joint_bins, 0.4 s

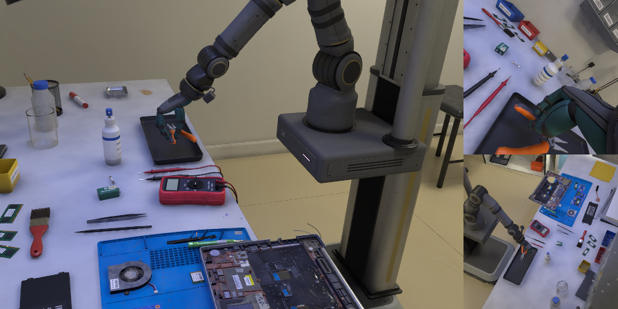R joints -16 18 -19 123 -18 5 30, 501 -23 64, 0 1 -100, 97 -23 -1, 7, tips 13 28 104, 19 47 106, 4 48 105. Torso joints 455. Camera 685 1062 552, -28 -85 -44, -96 29 4

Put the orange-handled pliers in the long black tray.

123 151 121 127 132 108 133 0 128 128 128 128 128 128 128 128 128 128
